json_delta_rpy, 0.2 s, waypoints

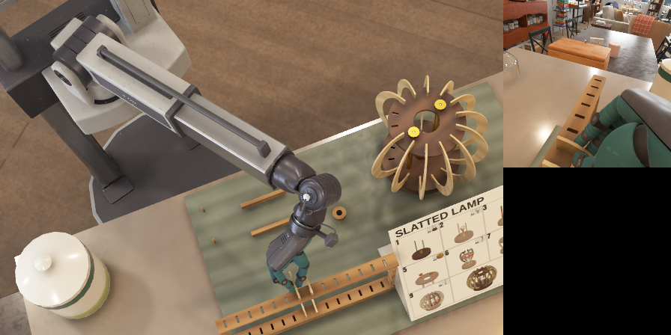R 817 70 1163, 48 -13 -87, -27 -96 0, 0, tips 16 41 121, 24 57 122, 7 56 123, -8 29 64, -17 31 56. Base. Camera 1195 -48 2714, -39 12 -91, 57 81 -14

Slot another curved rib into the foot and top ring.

{"arm": {"position": {"x": -0.1, "y": 0.3, "z": 4.2}, "thumb": {"thumb_x": 1.0, "thumb_y": 8.5, "thumb_z": -3.5}, "index": {"index_x": -0.4, "index_y": -2.4, "index_z": -0.7}, "middle": {"middle_x": -1.2, "middle_y": -4.9, "middle_z": -2.4}, "ring": {"ring_x": -0.1, "ring_y": 0.6, "ring_z": -1.4}, "little": {"little_x": 0.4, "little_y": 0.0, "little_z": 0.4}}, "base": {"forward": 0.0, "left": -0.1, "turn_left": 0.0}}
